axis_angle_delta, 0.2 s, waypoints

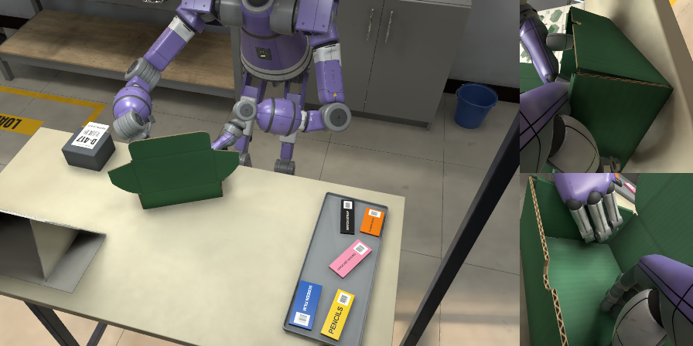R 565 -156 818, 1 0 -100, 28 96 0, 42, tips 15 18 124, 21 76 125, 4 76 125, -12 76 122. L 520 -13 828, 59 28 -75, -49 87 -7, 8, tips 15 -36 124, 21 -59 124, 4 -60 124, -13 -61 122. Base. Camera 1414 398 1916, -64 -20 -74, -28 96 -2

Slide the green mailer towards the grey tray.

right position: -0.1 0.0 -0.4; rotation: -0.57 0.70 0.42 0.4; gripper: 4.0; thumb: 0.1 0.1 0.0; index: 0.0 -0.2 0.0; middle: 0.0 0.0 0.0; ring: 0.0 0.1 0.0
left position: 0.0 0.0 -0.9; rotation: 0.98 0.18 -0.05 0.8; gripper: 0.7; thumb: 0.1 -0.1 0.0; index: 0.0 0.0 0.0; middle: 0.0 -0.1 0.1; ring: 0.0 0.1 0.0
base: 0.0 0.0 0.0
